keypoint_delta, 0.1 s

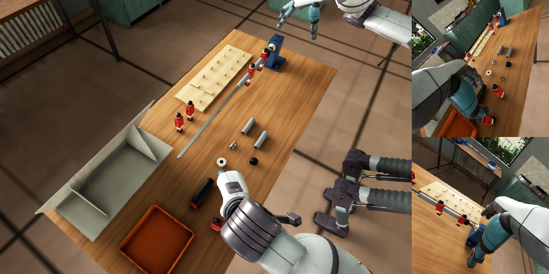R 371 555 870, 0 100 0, -82 0 57, 119, tips 21 -14 152, 30 130 154, 6 130 155. L 75 655 205, -1 100 1, 23 1 -97, 63, tips 22 -16 153, 34 -99 154, 9 -99 155. Camera 1619, 1 84 54, 100 -1 0

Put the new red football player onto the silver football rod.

R500500500 L489502489482499492520500505t500500500i500500500m500500500
